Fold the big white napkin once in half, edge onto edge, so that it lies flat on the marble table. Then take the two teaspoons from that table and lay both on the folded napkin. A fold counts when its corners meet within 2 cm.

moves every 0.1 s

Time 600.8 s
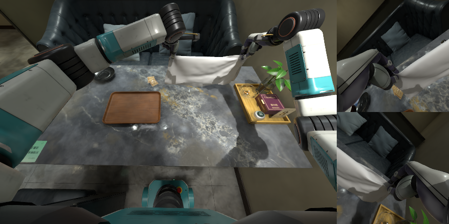C558 R596581379499599513499487599000t516541621i525553620m507553623r492529564l483531556e607571275 L509581381499599514501514401000t516461621i525449620m507451623r493471564l483469557e437547309

hold
hold
hold
R501499497 L501499499
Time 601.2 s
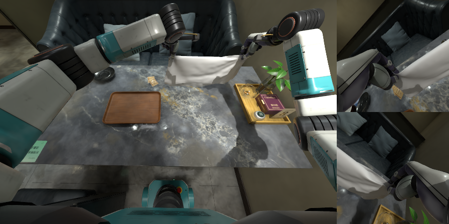C558 R596581379499599513499487599000t516541621i525553620m507553623r492529564l483531556e607571275 L509581381499599514501514401000t516461621i525449620m507451623r493471564l483469557e437547309

hold
hold
hold
hold
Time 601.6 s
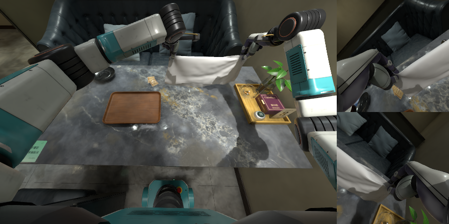C558 R596580378499599513499487599000t516541621i525553620m507553623r492529564l483531556e607571274 L509581381499599514501514401000t516461621i525449620m507451623r493471564l483469557e437547309

hold
hold
hold
hold
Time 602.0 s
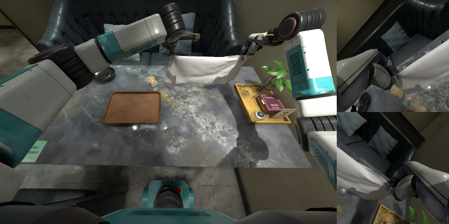C558 R596580378499599513499487599000t516541621i525553620m507553623r492529564l483531556e607571274 L509581381499599514501514401000t516461621i525449620m507451623r493471564l483469557e437547309

hold
hold
hold
hold
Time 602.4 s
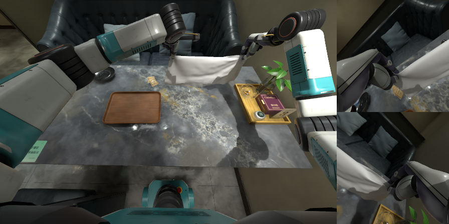C558 R596580378499599513499487599000t516541621i525553620m507553623r492529564l483531556e607571274 L509581381499599514501514401000t516461621i525449620m507451623r493471564l483469557e437547309

hold
hold
hold
hold
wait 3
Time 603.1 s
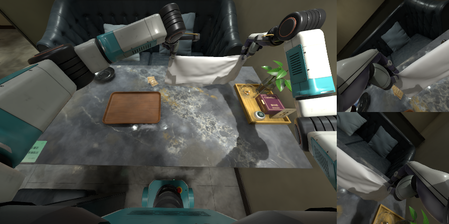C558 R596581378499599513499487599000t516541621i525553620m507553623r492529564l483531556e607571274 L509581381499599514501514401000t516461621i525449620m507451623r493471564l483469557e437547309

hold
R500499499 L500499499
hold
hold
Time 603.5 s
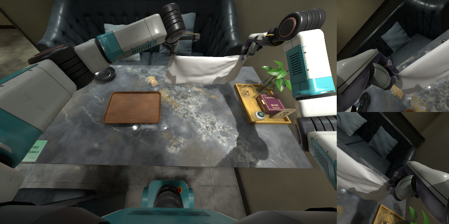C558 R596581378499599513499487599000t516541621i525553620m507553623r492529564l483531556e607571274 L509581381499599514501514401000t516461621i525449620m507451623r493471564l483469557e437547309

hold
hold
hold
hold
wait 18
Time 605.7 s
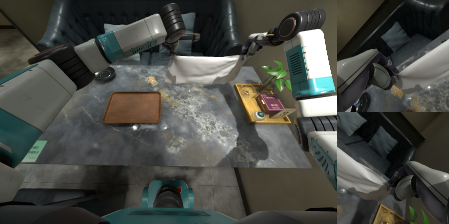C558 R596580378499599513499487599000t516541621i525553620m507553623r492529564l483531556e607571274 L509581381499599514501514401000t516461621i525449620m507451623r493471564l483469557e437547309

R500500498 L500500499
R500505493499500500500 L500505493
R500511486 L500511486499500500500
R500517478498500500500 L500517478498500500500
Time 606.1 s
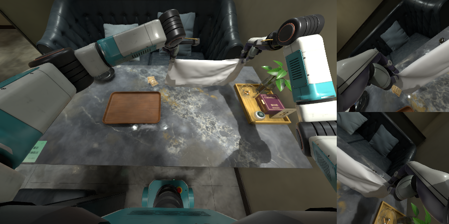C558 R596584374499599512499488599000t516541621i525553620m507553623r492529564l483531556e608573272 L509584377499599513501513401000t516461621i525449620m507451623r493471564l483469557e436549309

R500521472498500500500 L500522472498500500500
R500526471498500500500 L500527471498500500500
R500529471498500500500 L499528471498500500500
R499529470498499500500 L499529470498500500500e491515491
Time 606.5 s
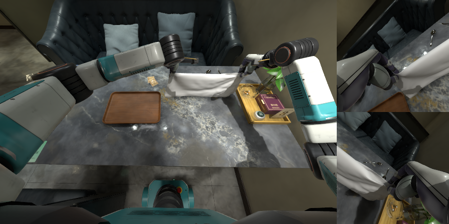C558 R596596361499600509499491600000t516541621i525553620m507553623r492529564l483531556e612578259 L509596364499600510501510400000t516461621i525449620m507451623r493471564l483469557e433556305

R500530470498499500500 L500530470497500500500e492514491
R500530470497500500500 L500530470
R500530470 L501530470498500500500
R501530469498500500500 L501530470497500500500
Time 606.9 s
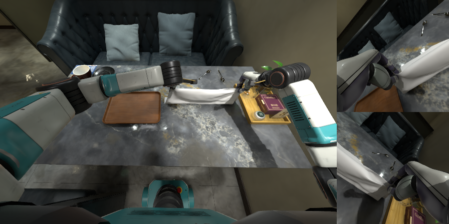C558 R596609348499600506499494600000t516541621i525553620m507553623r492529564l483531556e614582245 L509610351500600507501507400000t516461621i525449620m507451623r493471564l483469557e430564300

R501530469497500500500 L501530470
R500530470 L500531470498500500500e496516488
R500530470498500500500 L500530471498500500500e497515489
R500529470497500500500 L500529470498500500500e498515488
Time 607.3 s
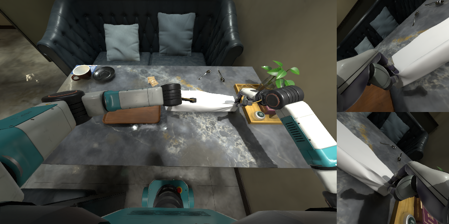C558 R597623335499600503499497600000t516541621i525553620m507553623r492529564l483531556e615584231 L510623338500600504501504400000t516461621i525449620m507451623r493471564l483469557e429571295

R500527470 L500528469498500500500e498516487
R500524471498500500500 L500524471498500500500e498514488
R500520474498500500500 L500520474498500500500
R500514481498500500500 L500514482498500500500
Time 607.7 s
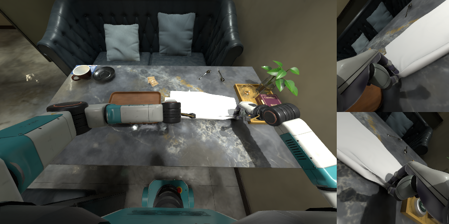C558 R597633323499600500499500600000t516541621i525553620m507553623r492529564l483531556e614584219 L510634326500600501501501400000t516461621i525449620m507451623r493471564l483469557e428578290

R500509487 L500509487
R500504494 L500504493499500500500
R500501498
hold
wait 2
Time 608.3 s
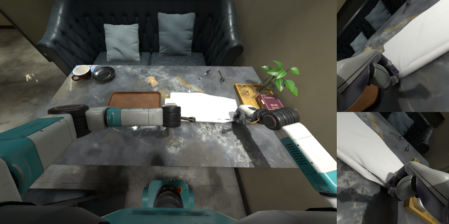C558 R597635320499600499499501600000t516541621i525553620m507553623r492529564l483531556e614584216 L510635323500600499501499400000t516461621i525449620m507451623r493471564l483469557e428579288

hold
R499500501
hold
hold
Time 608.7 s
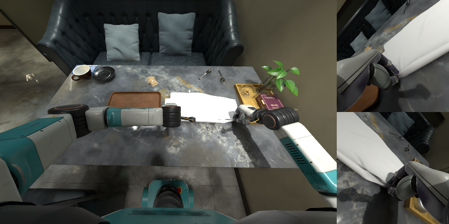C558 R597635321499600499499501600000t516541621i525553620m507553623r492529564l483531556e614584216 L510635323500600499501499400000t516461621i525449620m507451623r493471564l483469557e428579288

hold
R500500500
hold
hold
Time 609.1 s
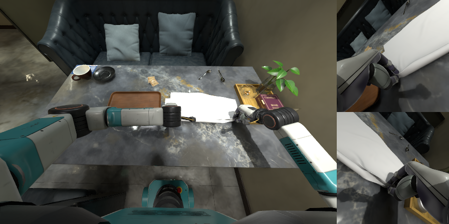C558 R597635321499600499499501600000t516541621i525553620m507553623r492529564l483531556e614584216 L510635324500600499501499400000t516461621i525449620m507451623r493471564l483469557e428579288

hold
hold
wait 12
Rt501508496i498496499m499497498r500500501l501500502 Lt500491497i498504499m499503498r499500500l500500502
Rt500496500i500507502m499508500r500500503l500501505 Lt499503499i500492502m500491500r499499506
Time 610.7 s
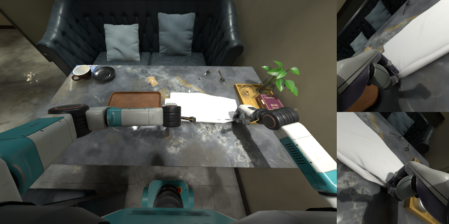C558 R597635321499600499499501600000t516541621i524553621m507553623r492529565l483531557e614584216 L510635323500600499501499400000t516461621i524449620m506450623r492471565l483469557e428579288

Rt499483501i500518503m499519501r499501510l500501508 Lt499515501i501481503m500478501r499500508l500499508
Rt499479501i501520502m500521500r499501508l500501508 Lt499519501i500479503m500481500r499498510l499499512
Ri499515501m500514500 Li499483501m500484500
Rt500492500r500501503l500500503 Lr500498504
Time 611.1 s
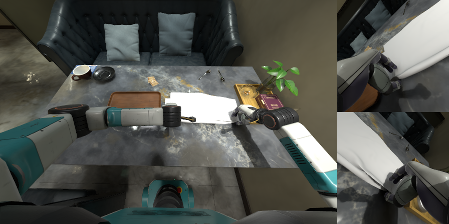C558 R597635321499600499499501600037t515522622i524574623m506574623r491530574l482532565e614584216 L510635323500600499501499400036t515478622i524427624m507428623r491469576l482469568e428579288

Rr500501503l500501502 Li499497499r500499502
Rr500501503l500501502 Ll500499502
Rl500501504
hold
R500497500l500500502 L500497499
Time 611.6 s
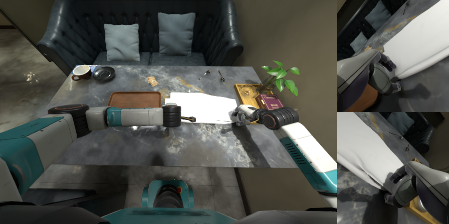C558 R597635321499600499499501600040t515520622i524575623m506575623r491531578l482532569e614584216 L510635323500600499501499400040t515480622i524425623m507425623r491468578l482468570e428579288

R500493500l500500501 L500492499
R500487500l500500501 L499485500
R500482500 L499478500
R501475503 L501472507e500488510
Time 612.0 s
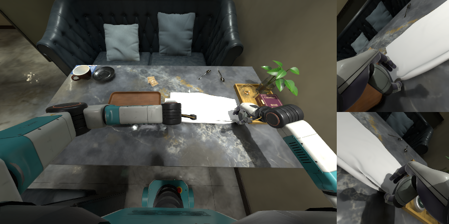C558 R597630321499600499499501600040t515520622i524575623m506575623r491531578l482532570e615582217 L510629323500600500501500400040t515480622i524425623m507425623r491468578l482468570e427578290

R503471509500501500500t500501500i500497500m500499500 L502471520m500501500e502483515
R505477522500502500500 L502480534t500496500i500503500m500505500
R507489533500503500500t501509498i500493499m500495499r500500498l501500500 L503493545500501500500t500495500i500504500
R510498539499503500500t500502500i500499500m500498500r500501500l500500501 L504501551i500504500
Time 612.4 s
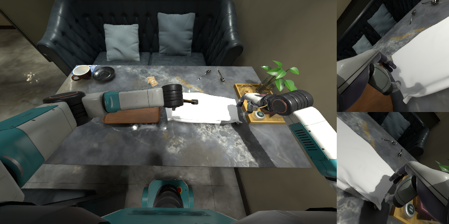C558 R599621330499600499502501600035t515522622i524571623m506573623r491531578l482532570e617581226 L511621337499600499501499400034t515477622i523428623m507429623r491468578l482468570e429572295

R511503540500503500500t500501500i500501500r500501500 L504503552t501488497i500506499m499507498r500501498l501500499e514489512
R511505538501503500500r500500501 L504504550t499500500i500501500m499500500r500500499l501500501e516489512
R510508535500504499500r500499500 L504505547t499502500r500501500e518492510
R507513527500504499500 L503511537501501500500m500497501r500500501e517497506
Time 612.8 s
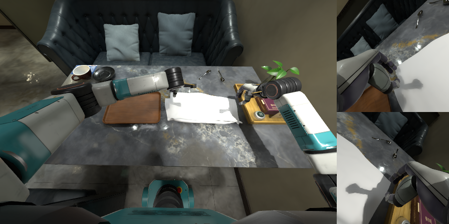C558 R603623347499600498507502600034t515523622i524572623m506572623r491532579l482532571e613583242 L513623359499600499500499400027t515473621i524430623m506431623r491469578l482468570e437567300

R504518517501503500500r500500499 L502517526t500502501
R502517507501503500500 L500519513r500500499
R501513502 L500516504
R500508500 L500510501500501499500
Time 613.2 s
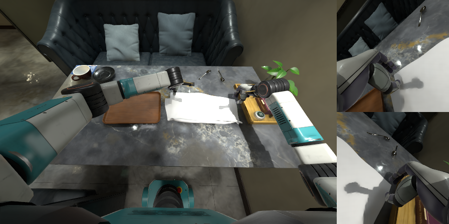C558 R605630352499600499511501599034t515523622i524572623m506572623r491532578l482532571e610586246 L513630367499600499500499400030t515475622i524430623m506430623r491469579l482468571e442569301

L500504500
R500500499500501500500 L500501499
hold
R500500500
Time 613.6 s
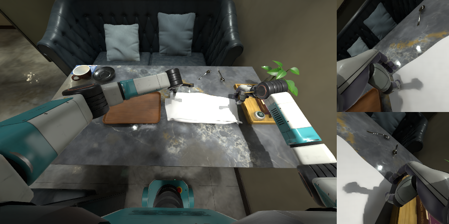C558 R605631351499600499512501599034t515523622i524572623m506572623r491532578l482532571e609586246 L513631367500600499499499400030t515475622i524430623m506430623r491469579l482468571e442569300

R500503501 L500502499
R500507501501500500500 L500506498
R500509501 L501509497501500500500
R500510500501500499500 L501510497
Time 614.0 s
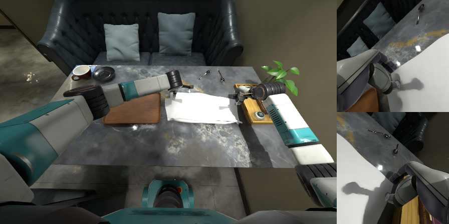C558 R605634352499600499512501599034t515523622i524572623m506572623r491532578l482532571e608587246 L513634366500600500499500400030t515475622i524430623m506430623r491469579l482468571e442571299

R500508500 L500508499
R500506500 L499505500
R500503500 L500503500
hold
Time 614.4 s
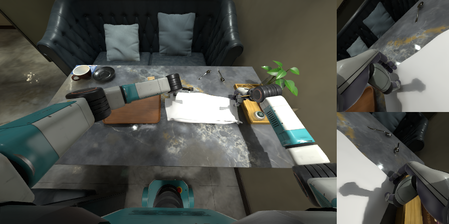C558 R605637352500600500512500599034t515523622i524572623m506572623r491532578l482532571e607588246 L513637366500600500499500400030t515475622i524430623m506430623r491469579l482468571e443572299

hold
hold
R500500499m500501500
hold
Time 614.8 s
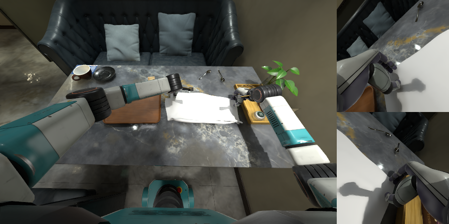C558 R605637352500600500512500599034t515523622i524572623m506572623r491532578l482532571e607588246 L514637366500600500499500400030t515475622i524430623m506430623r491469579l482468571e443572299

Rt500499501 L500500500
hold
R501501500 L500501500
R500502500 L500502500
R500503500 L500503500
R499504500t499500500i500498500 L499503499t501499500i500499500m500501500
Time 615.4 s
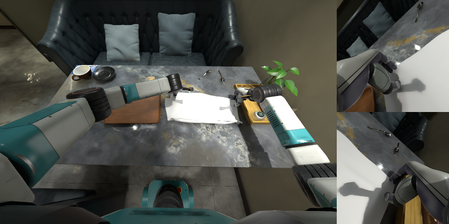C558 R605637352500600500512500599034t515523622i524572623m506572623r491532578l482532571e607588246 L514637366500600500499500400030t514475622i524430623m506430623r491469579l482468571e443572299

Rt499504500i500494500m500496500 Lt501496500i500503500m500505500
Rt500508500i500491500m500493500 L499504500t501492500i500507500m500508500
Rt500511500m500490500 Lt500490500i500510500m500506500
Rt500512500i500493499m500490500 Lt500493500i500505500m500506500
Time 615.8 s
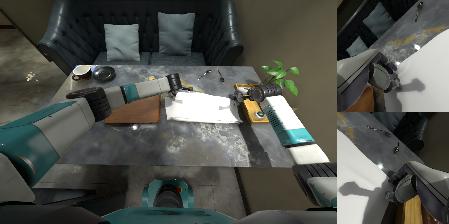C558 R605637352500600500512500599021t515529622i524564623m506566623r491532578l482532571e607588247 L514637366500600500499500400017t515469622i524436623m506437623r491469579l482468571e443572299

R500504500t500504500i500494499m500495500 Li500504499m500505500
Rt500504500m500496500 Lt500497500i500504499
Rt502509496i499496499m500495498r500499499l501500500 Lt502491497i499505499m500505498r500500498l500500499
Rt504527487i498487496m499486493r500499496l501500497 Lt504473487i498513496m499513493r500501496l501500497
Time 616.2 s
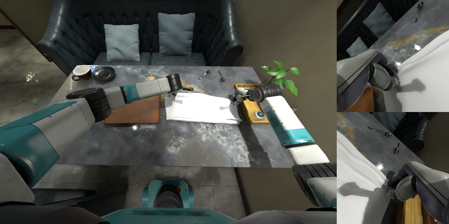C558 R605637352500600500512500599006t515537621i523558622m506558622r491531578l482532570e607588246 L514637366500600500499500400005t515462621i523442622m506443622r491469578l482468570e443572299

Rt507538475i496479491m498479488l502499496 Lt507462475i496521492m499520488r500501496l502501496
Rt505531480i497482492m499483491r500499496l502499496 Lt506466476i497520491m499519489r500501496l502501496
R500502499t503526485i497485494m499487493r500499496l502499496 Lt505472482i495517493m500515492r500501496l502501496
R500503500t502518491i498489496m499491496r500499496l501499496 L500503500t503478489i495513495m500512495r500501496l501501496
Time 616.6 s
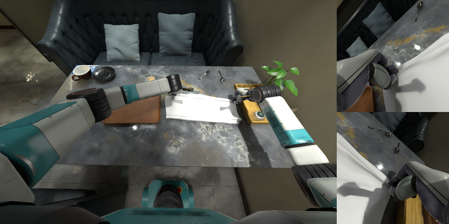C558 R605637352500600500512500599000t516545618i522556621m505552620r492530574l483531565e607588246 L514637366500600500499500400000t516454618i525446621m505448620r492470574l483469565e443572299

R500504500500500500500t502515493i499490496m500493497r500499496l501499496 Lt502485494i496510497m500509498r500501496l501501496
Rt500510496i498492497m501496499r500499496l501500496 L499503500t501490497i496507498m501507499r500501496l501500496
Rt500506498i499494498m501498500r500499496l501500497 L498504500t501494499i499506498m502505499r500501496
Rt499504499i499495498m501499500r500499496l500500498 Lt501496499i499505498m501503499r500501496l500500498
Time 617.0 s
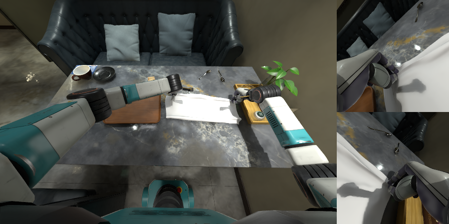C558 R605637353500600501512499599000t517545619i524556621m506551620r492529570l484530560e607588246 L514637366500600501499501400000t516455620i524446621m506449622r492471570l484470560e443572299

R500505499t499504499i499495499m500499500r500499496l500500498 Lt500498500i499503499m500502499r500501496l500499499
Rt499504499r500500496 Lt499499500m500501499r500500497l500499500
Rt499506498i499494498l500501499 Lt499500501i499502500m500501500r500499499l500499503
Rt499504499i499495499r500500497l500501499 Lt499501501m500501500r500499502l500499505
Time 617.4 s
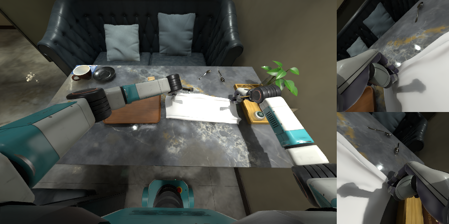C558 R605637353500600501512499599000t517544619i524556622m506551621r492529566l483530557e607588246 L514637366500600501499501400000t516455620i525444621m506448622r492471568l483469560e443572299

Rt499501500i499496499m500500501r500500497 Lr500499503l500499506
Rt498499501i499497499m500501501r500501498l501500502 Lt499502501r499499503l500500505
Rt498498501i499498499m500502501r500501501l501500504 Li499502499m501500500r499499503l500500504
Rt498497501r499501503l500500506 Lt499502501r500499502l500500504
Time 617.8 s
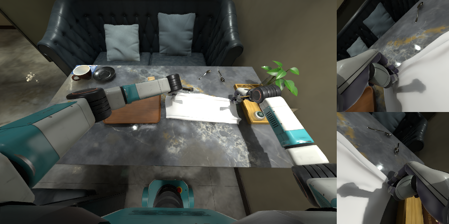C558 R605637353500600501512499599000t517544620i524557622m506551621r492529566l483531559e607588246 L514637366500600501499501400000t516456620i524444621m506448623r491470573l482469565e443572299

Rt499502500i499496499m500500501r499501504l500500506 Lt499498500i499504499m500502499
Rt499506498i499493498m500498499r499500500l500500502 Lt500493497i498507498m499504498r500501497l501500499
Rt499508497r500500496l501500499 Lt500490496i498508497m499506497r500501496l502500497
Rm500498499l501500497 Lr500501496l502500496
Rl501500497 Lr500501496l501500496
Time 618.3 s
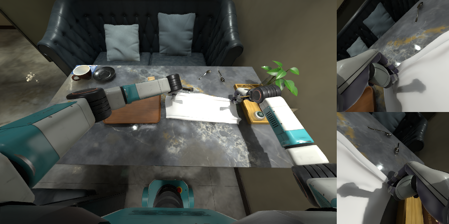C558 R605637353500600501512499599000t517544620i524556622m506551621r492529567l483531559e607588246 L514637366500600501499501400000t516456620i524444621m506449622r492470571l483469563e443572299

Ri498493498m500497499r500500496 Lr500501496l501500496
R500503499 L500502499r500501496
R499499498 L500498498r500501496l500500497
R499494498 L501494498r500500496
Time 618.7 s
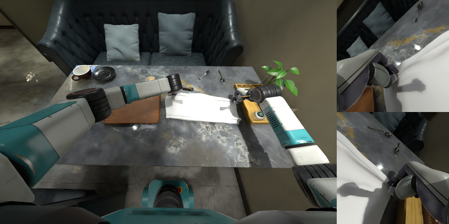C558 R605637352500600500512500599000t517544620i524556621m506551621r492529565l483531557e607588246 L514637365500600500499500400000t516455620i524445621m506449622r492472567l483469559e443572299

R499490498 L501490498
R500486498l501500500 L500486498r500500497
R500484497 L499484498
R500487498 L500487498
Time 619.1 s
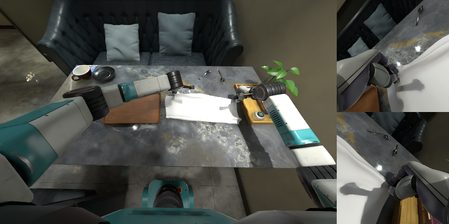C558 R605631351500600500512500599000t517544620i524556621m506551621r492529564l483531557e609587245 L514631365500600500499500400000t516455620i524445621m506450622r492472564l483469557e441571299

hold
hold
Lr499499499
hold
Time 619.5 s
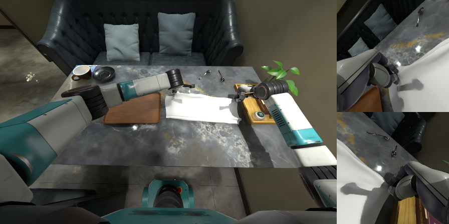C558 R605630351500600500512500599000t517544620i524556621m506551621r492529564l483530557e609586245 L514630364500600500499500400000t516455620i524445621m506450622r492472564l483469557e441570299

hold
hold
hold
hold
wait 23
